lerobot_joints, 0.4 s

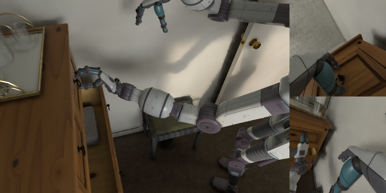R joints 89 8 -52 95 37 -111 58, 726 116 545, 0 0 -100, 100 0 0, 119, tips 21 -14 152, 30 130 154, 6 130 155. L joints 47 4 7 62 38 48 -55, 929 443 364, 70 71 4, 3 3 -100, 64, tips 22 -13 154, 30 -97 154, 6 -97 154. Torso joints 538. Camera 314 898 1063, 32 -56 -76, -87 -50 0
{"right_j1.pos": 89.4, "right_j2.pos": 8.5, "right_j3.pos": -52.4, "right_j4.pos": 95.4, "right_j5.pos": 37.3, "right_j6.pos": -111.2, "right_j7.pos": 58.3, "right_grip.pos": 100, "right_thumb_x.pos": 21.4, "right_thumb_y.pos": -13.5, "right_thumb_z.pos": 151.9, "right_index_x.pos": 29.9, "right_index_y.pos": 129.6, "right_index_z.pos": 153.6, "right_middle_x.pos": 5.8, "right_middle_y.pos": 130.3, "right_middle_z.pos": 154.5, "left_j1.pos": 47.0, "left_j2.pos": 3.5, "left_j3.pos": 6.8, "left_j4.pos": 62.0, "left_j5.pos": 38.3, "left_j6.pos": 47.9, "left_j7.pos": -54.8, "left_grip.pos": 53, "left_thumb_x.pos": 21.6, "left_thumb_y.pos": -13.3, "left_thumb_z.pos": 153.5, "left_index_x.pos": 29.6, "left_index_y.pos": -97.1, "left_index_z.pos": 154.3, "left_middle_x.pos": 5.9, "left_middle_y.pos": -97.3, "left_middle_z.pos": 154.2, "t1.pos": 538.2}

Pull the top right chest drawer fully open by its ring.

{"right_j1.pos": 89.3, "right_j2.pos": 8.5, "right_j3.pos": -52.4, "right_j4.pos": 95.3, "right_j5.pos": 37.3, "right_j6.pos": -111.1, "right_j7.pos": 58.3, "right_grip.pos": 100, "right_thumb_x.pos": 21.3, "right_thumb_y.pos": -13.4, "right_thumb_z.pos": 152.0, "right_index_x.pos": 30.0, "right_index_y.pos": 129.5, "right_index_z.pos": 153.6, "right_middle_x.pos": 5.7, "right_middle_y.pos": 130.2, "right_middle_z.pos": 154.5, "left_j1.pos": 46.2, "left_j2.pos": 3.3, "left_j3.pos": 6.7, "left_j4.pos": 62.7, "left_j5.pos": 38.1, "left_j6.pos": 48.4, "left_j7.pos": -54.8, "left_grip.pos": 45, "left_thumb_x.pos": 21.5, "left_thumb_y.pos": -21.5, "left_thumb_z.pos": 153.1, "left_index_x.pos": 29.6, "left_index_y.pos": -97.1, "left_index_z.pos": 154.2, "left_middle_x.pos": 5.9, "left_middle_y.pos": -97.1, "left_middle_z.pos": 154.1, "t1.pos": 538.6}
